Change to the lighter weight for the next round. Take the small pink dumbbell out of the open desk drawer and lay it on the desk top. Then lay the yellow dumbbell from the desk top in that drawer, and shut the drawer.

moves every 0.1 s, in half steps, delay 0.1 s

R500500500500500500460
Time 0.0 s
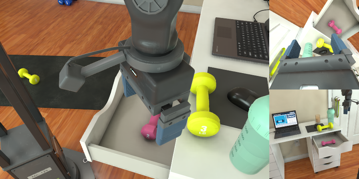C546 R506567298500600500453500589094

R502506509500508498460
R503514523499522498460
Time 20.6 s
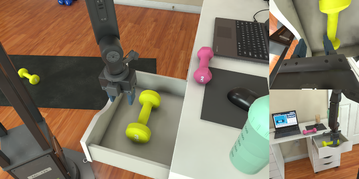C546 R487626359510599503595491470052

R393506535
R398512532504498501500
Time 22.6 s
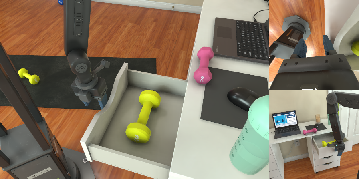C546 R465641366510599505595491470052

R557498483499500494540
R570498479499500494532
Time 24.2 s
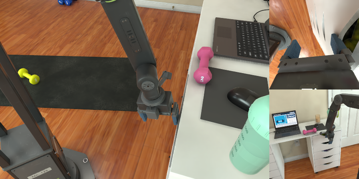C546 R521641349526596503592476469093

hold
hold
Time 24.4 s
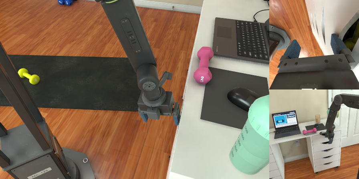C546 R521641348527596503592475470094

hold
hold
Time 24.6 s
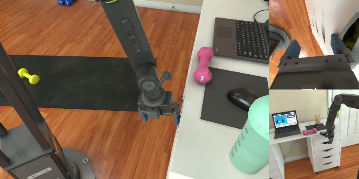C546 R521640348527596503592475470094

R500500498
R502500499
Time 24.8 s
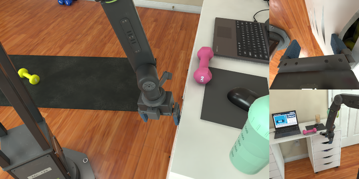C546 R521640348527596503592475470094

R505500497
R507500497
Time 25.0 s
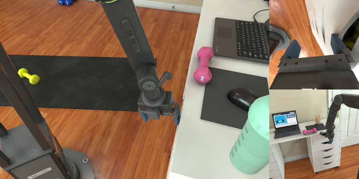C546 R521640348527596503592475470093

R507500497
R507500497
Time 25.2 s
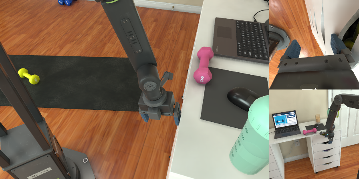C546 R522640348527596503592475470093

R509500498
R500500500
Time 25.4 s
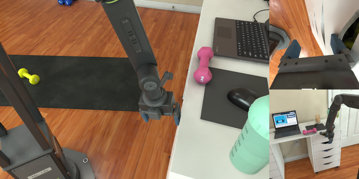C546 R522640348527596503592475470092

hold
hold
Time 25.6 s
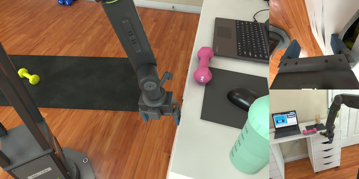C546 R521640348527596503592475470094

hold
hold
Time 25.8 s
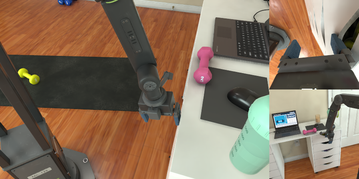C546 R522640348527596503592475470093

hold
R483498504
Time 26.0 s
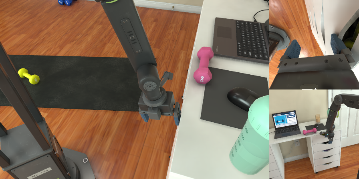C546 R522640348527596503592475470093

R463492510
R438478518501500502500
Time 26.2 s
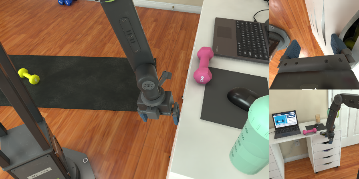C546 R521640348527596503592475470094

R429460523501500504500
R434442520501500504500
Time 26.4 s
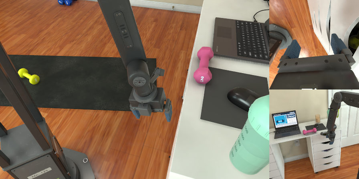C546 R513637351526596503592476470094

R449432517
R467440511501500502500
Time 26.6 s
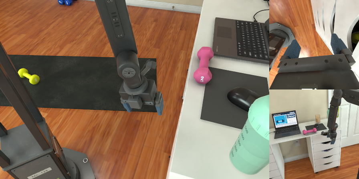C546 R506630353525597504592477470094

R480460508
R489480504
